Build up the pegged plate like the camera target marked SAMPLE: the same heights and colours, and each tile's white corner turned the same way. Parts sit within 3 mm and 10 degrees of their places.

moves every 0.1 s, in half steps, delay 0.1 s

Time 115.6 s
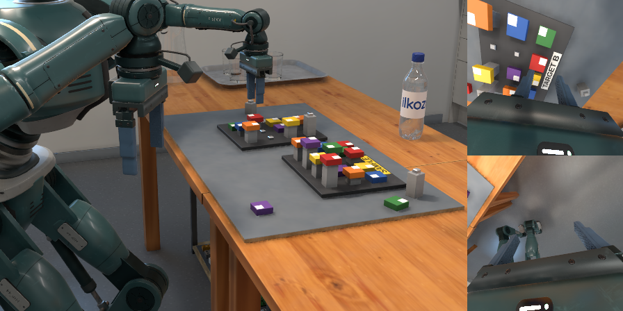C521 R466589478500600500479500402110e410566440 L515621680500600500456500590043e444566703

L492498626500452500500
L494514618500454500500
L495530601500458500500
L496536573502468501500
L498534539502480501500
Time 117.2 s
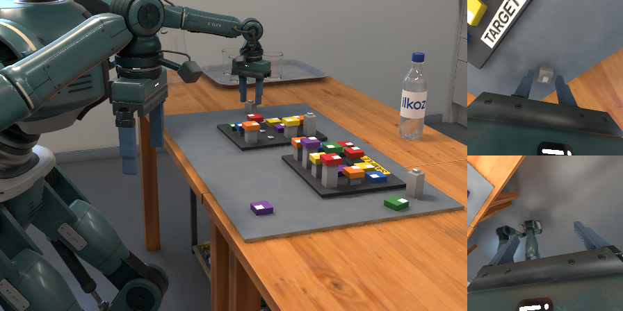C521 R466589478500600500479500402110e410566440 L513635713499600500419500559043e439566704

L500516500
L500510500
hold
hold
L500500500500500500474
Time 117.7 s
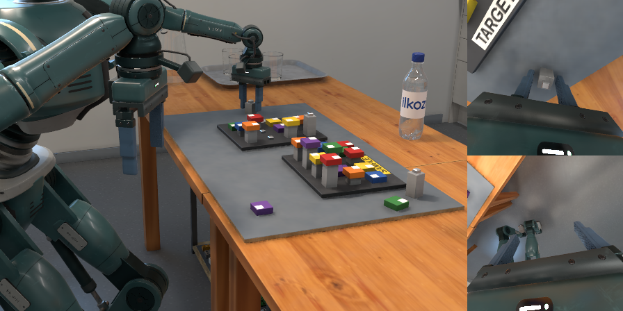C521 R466589478500600500479500402110e410566440 L513638713500600499419500559043e440566704

hold
hold
hold
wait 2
L500498500500500500492
L500488500
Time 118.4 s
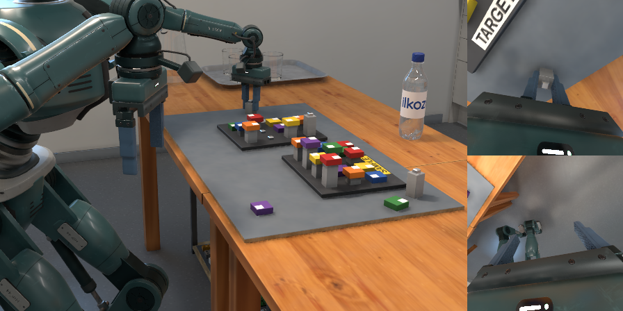C521 R466589478500600500479500402110e410566440 L513638713500600499419500559025e440566704

L499474497
L501452483500506500500
L505436465501512498500
L508436438502520501500
L508444414499528502500
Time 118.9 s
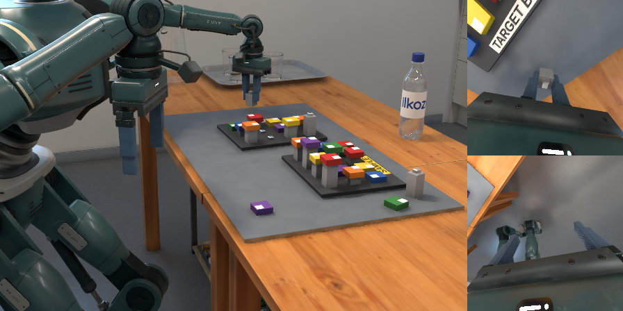C521 R466589478500600500479500402110e410566440 L513629710500600500422500562025e438565704

L510456399500532500500
L512468396500532500500
L513480392499532502500
L514490390499532502500
L514506390500534500500
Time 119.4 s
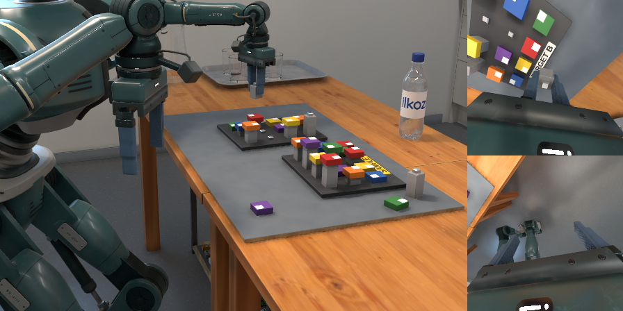C521 R466589478500600500479500402110e410566440 L516618683500600501443499582025e444566703

L513520396498534499500
L508542423497526501500
L505558454500516500500e525508489
L502552481500508500500
L500534496
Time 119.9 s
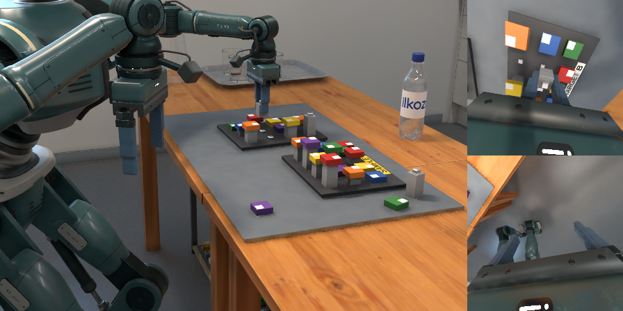C521 R466589478500600500479500402110e410566440 L519626660499600501465499594025e455570698

L499518502
hold
L500500500
L500500500
hold
L502504501499500502500
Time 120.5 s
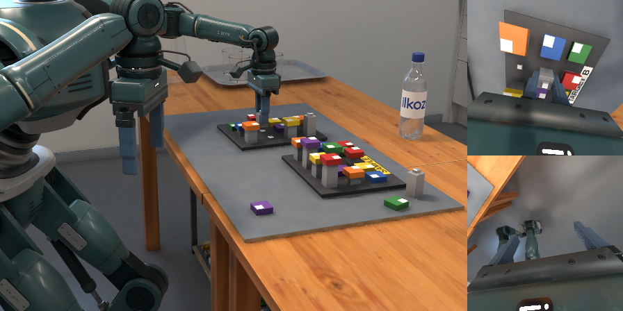C521 R466589478500600500479500402110e410566440 L519631659499600500467499594025e455570698

L503510499498502504500
L503518499
L500524500499500502500
L500520500
L500512500
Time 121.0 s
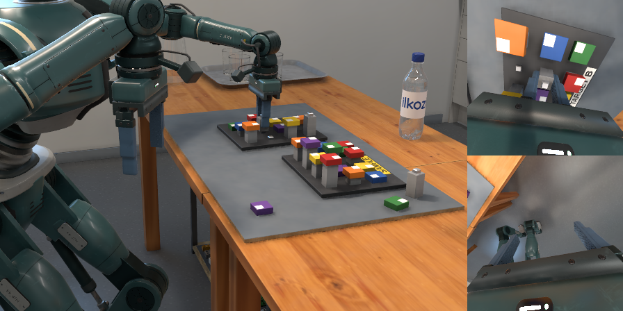C521 R466589478500600500479500402110e410566440 L519634659497600500467500594025e456571697

L500504500
hold
hold
L500504500500500500515
L500504500500500500508
hold
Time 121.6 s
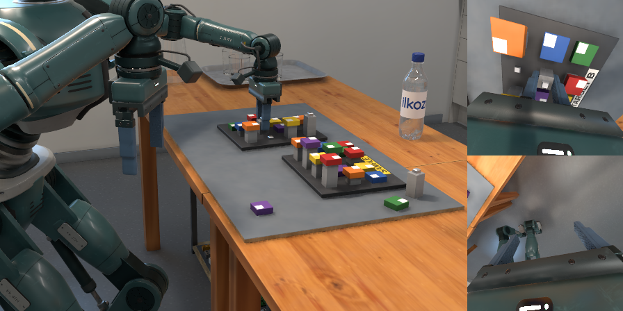C521 R466589478500600500479500402110e410566440 L519636659498600499467500594031e456571697

hold
L500492500
L500478500
L501454498
L503426497
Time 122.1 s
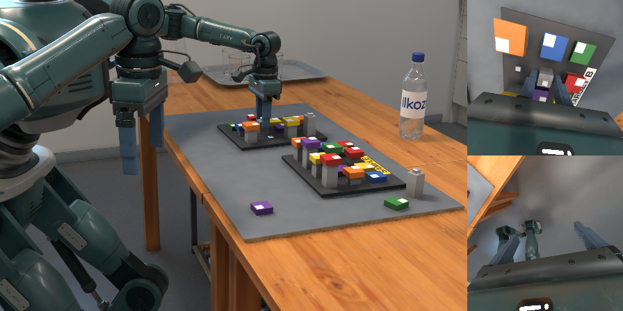C521 R466589478500600500479500402110e410566440 L519633659497600499467500594033e456571697

L515412481501498498519
L539416452502492495500
L558432423503490493500
L570452406504488491500
L577468401504488491500e589494424
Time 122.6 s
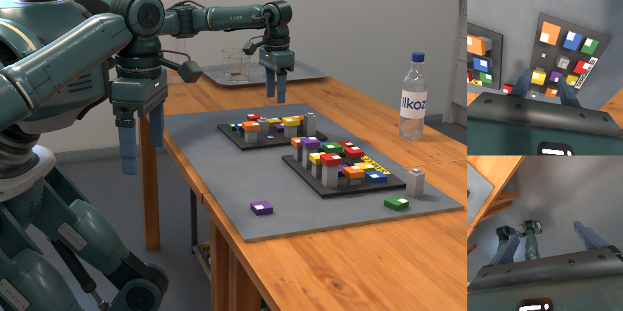C521 R466589478500600500479500402110e410566440 L529612647502600501462500592052e465569692

L578480399504488491500e584490415
L579488397504488491500e576490407
L579494397505488489500
L580500395505490489500
L580510395505490489500
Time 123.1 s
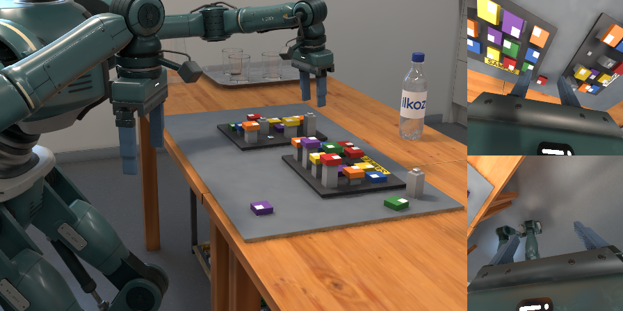C521 R466589478500600500479500402110e410566440 L550607619510599506451499587052e488567667

L574518404505488489500
L563526417505488489500
L547530438504492491500
L529530465502496495500
L515524487502498496500
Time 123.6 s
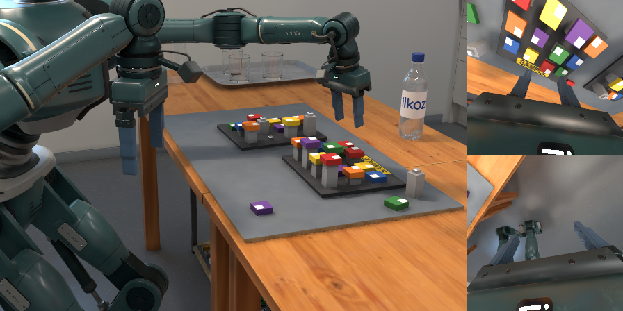C521 R466589478500600500479500402110e410566440 L567613597516598512443499582052e498566637

hold
hold
hold
hold
hold
B502497500
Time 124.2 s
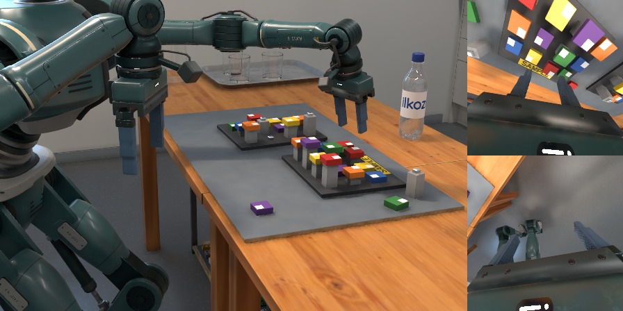C521 R466589478500600500479500402110e410567440 L568615596517598512443500582052e498567634

B505491500
B508485500
B512480500
L501500498 B515475500
B517470500
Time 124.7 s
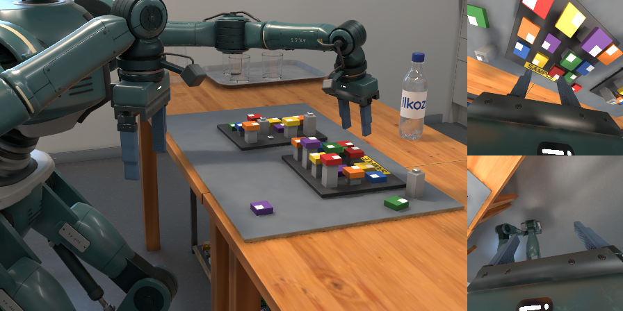C521 R468589471500600500479500402110e412567434 L570615590517598512443500582052e500567628

B518467500
B519466500
B520465500
B520465500
B520467500
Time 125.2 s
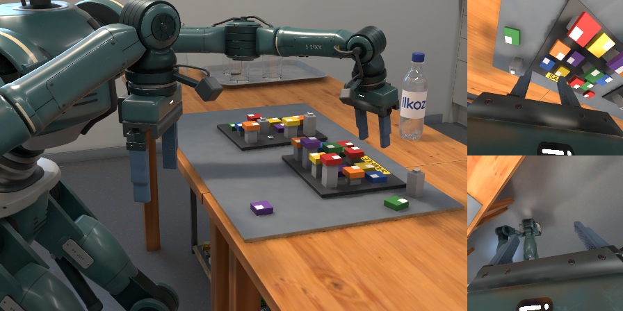C521 R475589452500600500479500402110e418566414 L576615570517598512443500582052e506567608

B518469500
B516472500
B513477500
B511482500
B507487500
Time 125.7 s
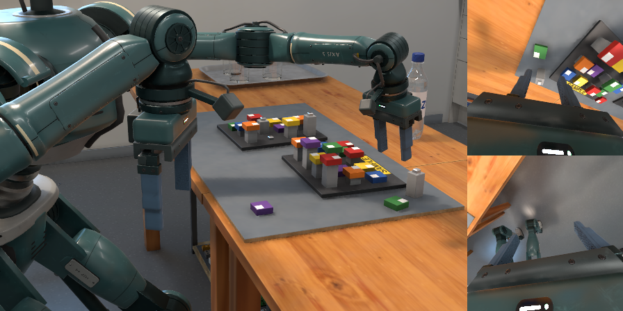C521 R480589434500600500479500402110e424567396 L582615552517598512443500582052e512567590

B504493500
hold
L499500502
hold
hold
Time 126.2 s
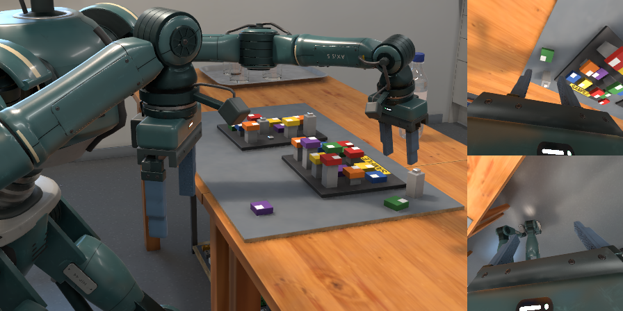C521 R482589430500600500479500402110e425567392 L583615549517598512443500582052e513567586

hold
hold
L504522502500498500500
L505546504
L503570503
L501582503
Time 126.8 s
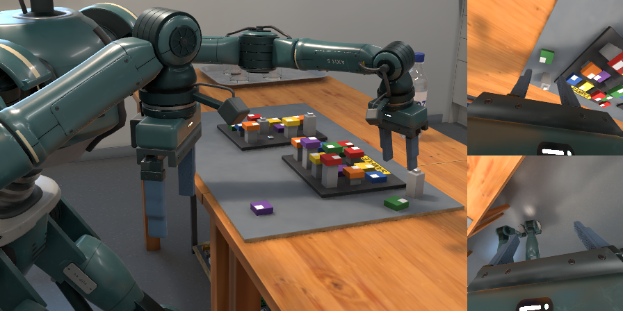C521 R482589430500600500479500402110e425567392 L584620549517598512442500582052e513570586

L500578500
L501564498
L501546498
L500530500
L500518500
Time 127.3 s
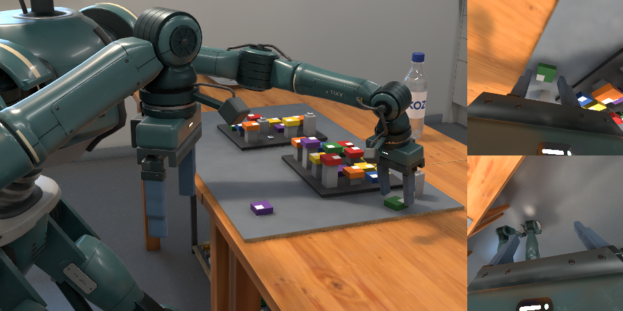C521 R482589430500600500479500402110e425566392 L584638549517598512442500582052e512578584

L500512500500500500475
hold
hold
hold
hold
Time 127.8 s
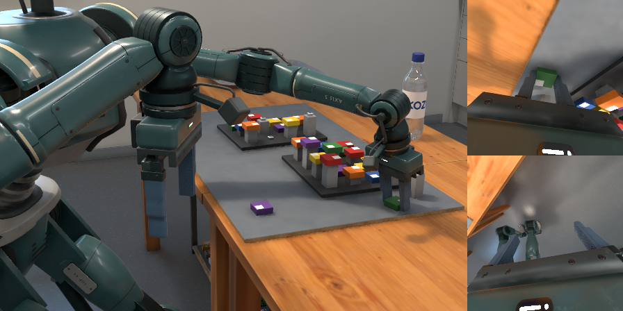C521 R482589430500600500479500402110e425566392 L584641549517598512442500582036e512579583

hold
L500498500
L500486500
L499472502
L492450514
L480434530500502500500
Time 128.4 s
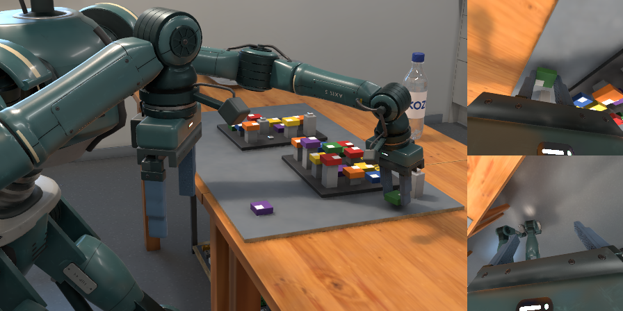C521 R482589430500600500479500402110e425566392 L584637549517598512442500582035e512578584

L468430558500504500500
L456440579499506502500
L448452593499506502500
L443462597499506502500
L442470601501508503500
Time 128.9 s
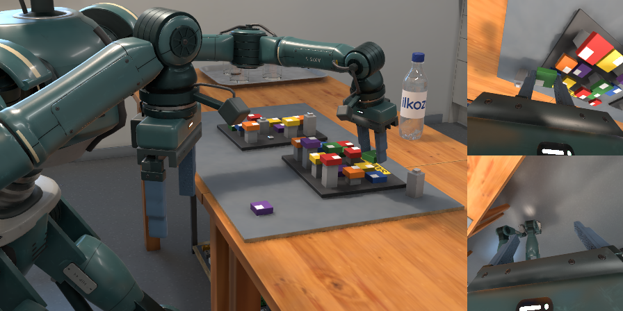C521 R482589430500600500479500402110e425567392 L573621568518598511446500584035e508572609

L442476601501508503500
L442480601500506500500
L441484603500506500500
L441488603499506502500
L441492603501506503500
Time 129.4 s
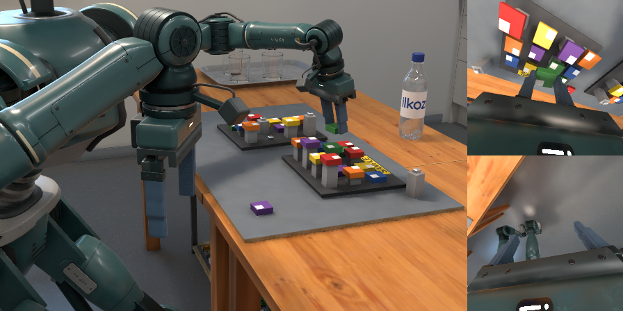C521 R482589430500600500479500402110e425567392 L557615596519598510452500588035e491569636

L441494603501508503500
L441498603500508500500
L440500605500506500500
L438500604500506500500
L439504602499506502500
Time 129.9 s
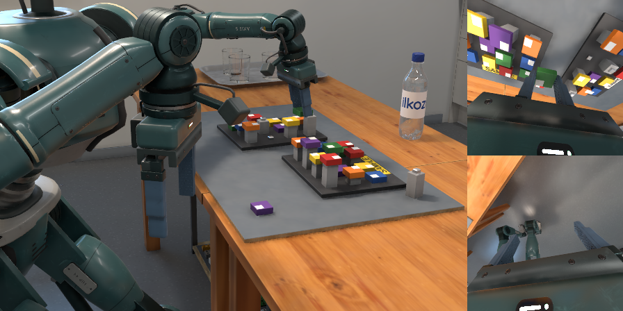C521 R482589430500600500479500402110e425567392 L540614624519598509458500591035e466566653

L442506601502506501500
L444514602502508501500
L444522600500508500500
L450530587500506500500e434494506
L458536569500506500500e453498501
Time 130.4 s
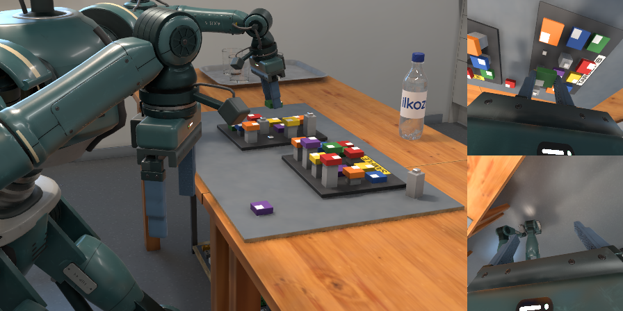C521 R482589430500600500479500402110e425567392 L524618652520598508464500593035e441562658

L477534542
L489528519
L498516505
hold
hold
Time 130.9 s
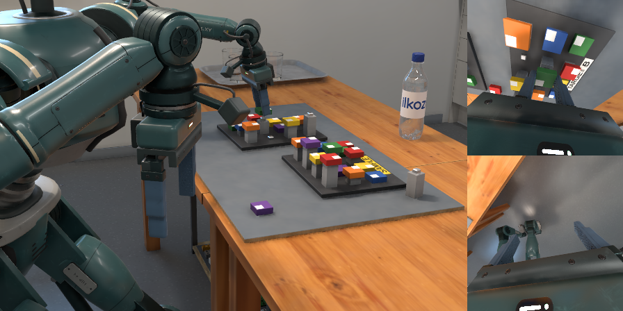C521 R482589430500600500479500402110e425567392 L520625659520598507466500594035e434561659

hold
L499514497500502500500
L497526497
L498524499
L500514500
hold
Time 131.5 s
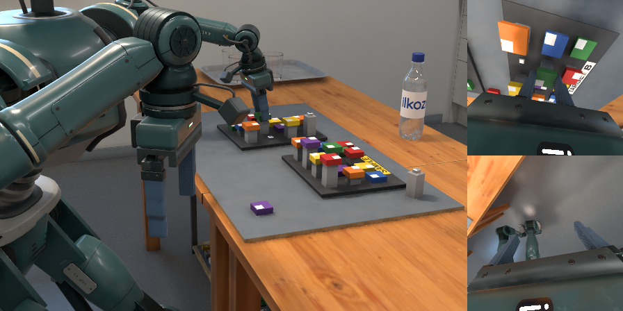C521 R482589430500600500479500402110e425567392 L519629659520598507467500594035e435561659

hold
hold
L500500500500500500514
L500500500500500500508
hold
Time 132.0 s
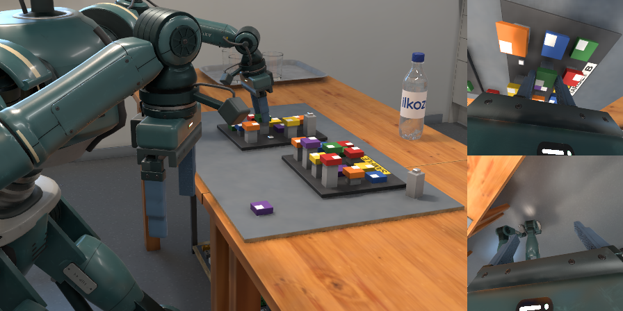C521 R482589430500600500479500402110e425567392 L520629659520598507467500594043e435561659

hold
L500494500
L500482500
L500460500
L503434499500498500500
L522430490498480504509
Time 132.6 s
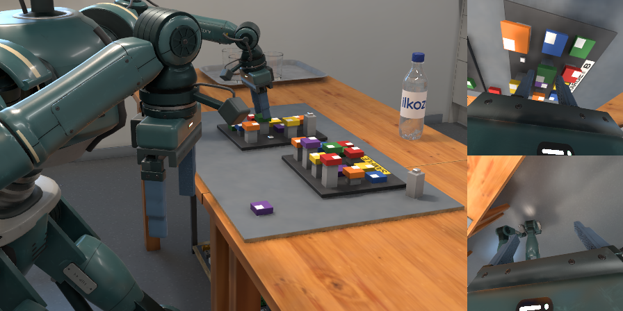C521 R482589430500600500479500402110e425567392 L520625659520598507467500594043e434561658

L549448478497454507500
L572472466496438509500
L582490462494432508500
L585502461493430506500
L587510462493432506500
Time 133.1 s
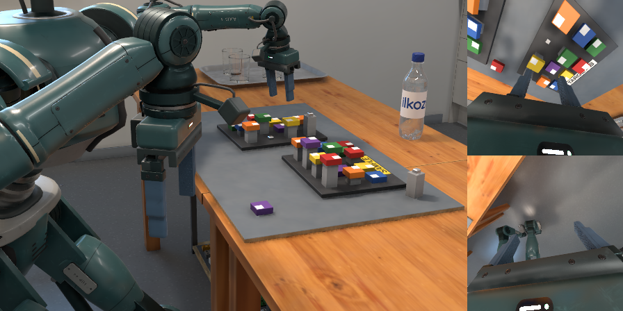C521 R482589430500600500479500402110e425567392 L534613653510599510431500572052e453564657

L588518460494432504500
L586526459492432503500e598514447
L584536463493432501500e592510440
L583544467492432499500
L575554470492436499500
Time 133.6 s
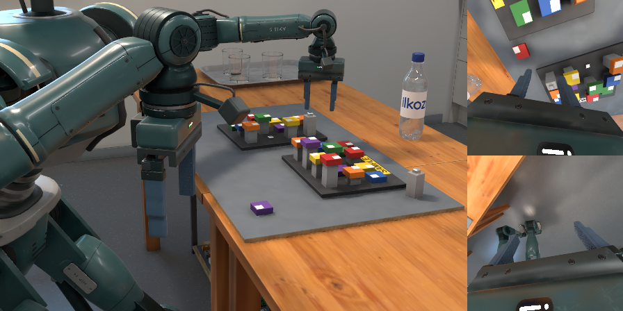C521 R482589430500600500479500402110e425566392 L557619642500600506401499516052e482569643

L558562478494444499500
L539560487496458498500
L520544494497478497500
L507524499
L502510501501498498500
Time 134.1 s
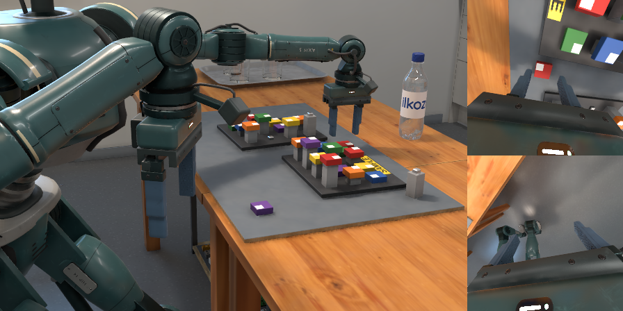C521 R482589430500600500479500402110e425566392 L571633636499600500404499472052e496575629

hold
hold
hold
hold
L501512503
L503524503
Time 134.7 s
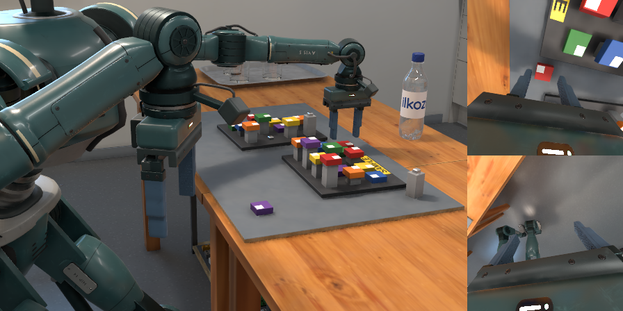C521 R482589430500600500479500402110e425566392 L571635637500600500404500471052e496575629

L504528502
L503524499
L500518500
L500510500500500500475
L500504500
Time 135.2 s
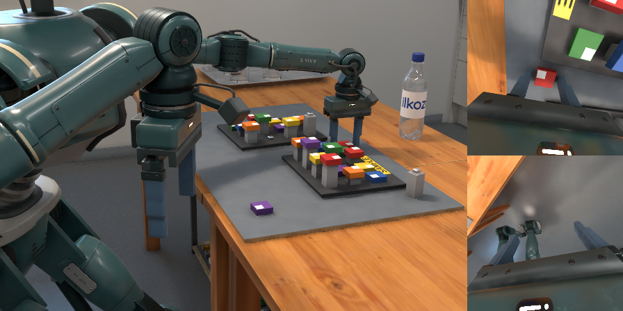C521 R482589430500600500479500402110e425566392 L571641637499600500404500471052e498578627

hold
hold
hold
hold
L500498500500500500492
L500486500
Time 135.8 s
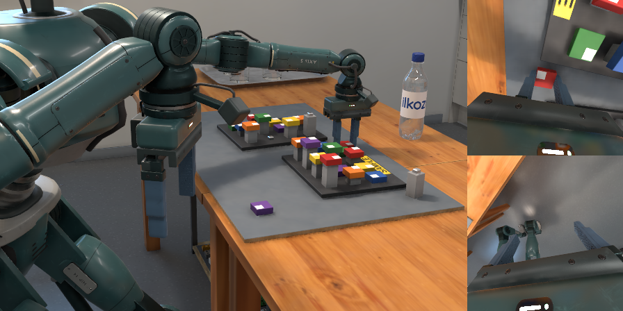C521 R482589430500600500479500402110e425566392 L571641637499600500404499471035e498578626

L500470500500498500500
L493448506501482498500
L484432512500462500500
L474430524500442500500
L467442529500430500500
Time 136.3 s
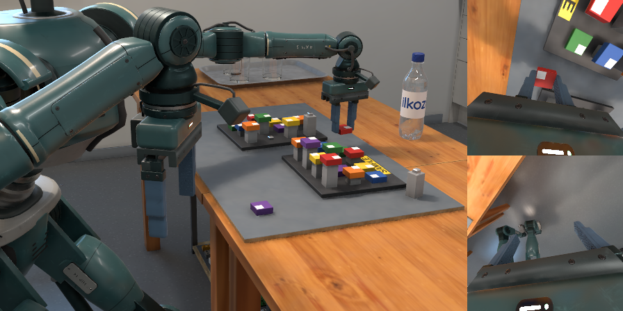C521 R482589430500600500479500402110e425566392 L569629639500600500412500452035e495574631

L464456532500426500500
L463466534499424502500
L463474534497422501500
L462480531500424500500
L462488531500424500500
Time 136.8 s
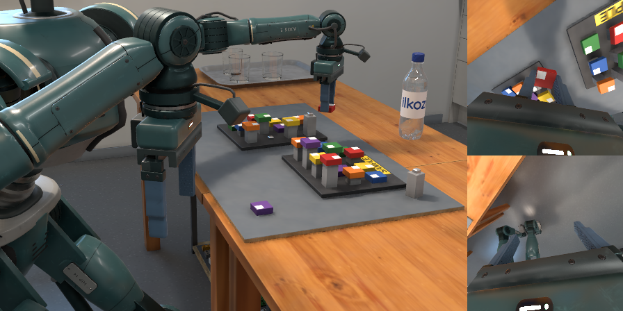C521 R482589430500600500479500402110e425566392 L559618648500600500465500406035e486570640

L465496530500424500500
L471504526500432500500
L478508521500442500500
L485512513500460500500
L492514508499476502500
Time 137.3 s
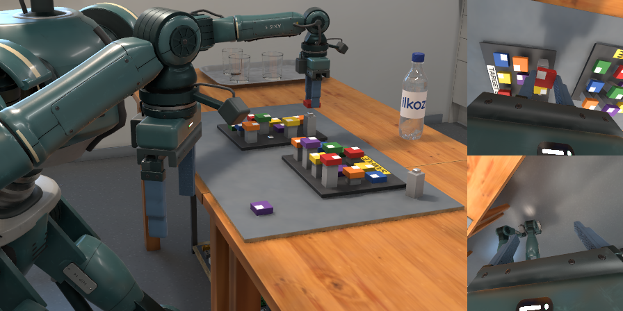C521 R482589430500600500479500402110e425566392 L551618655500600500526500403035e477569647

hold
L500504500500498500500
hold
hold
L501502503500498500500
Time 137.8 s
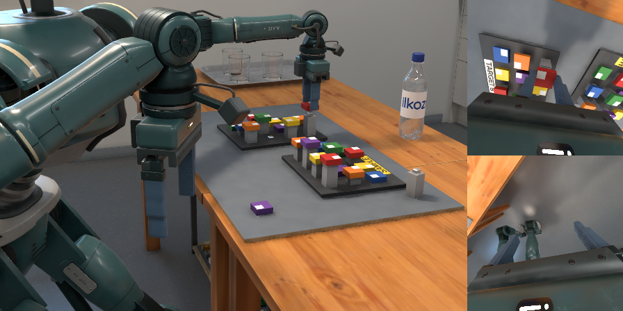C521 R482589430500600500479500402110e425566392 L550620655500600500533500405035e476570647

L501506503
L502516501
L500522500
L500518500
L500512500
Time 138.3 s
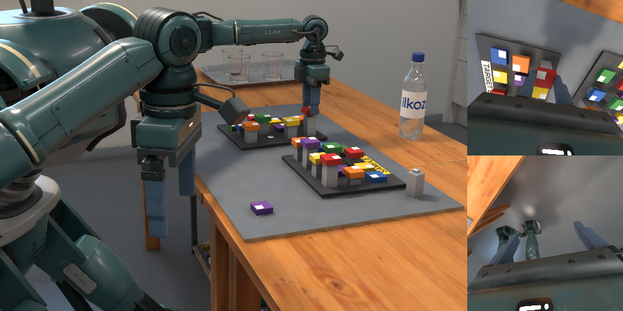C521 R482589430500600500479500402110e425566392 L551624656500600500534500406035e476571647

hold
hold
hold
L500500500500500500514
L500500500500500500508
hold
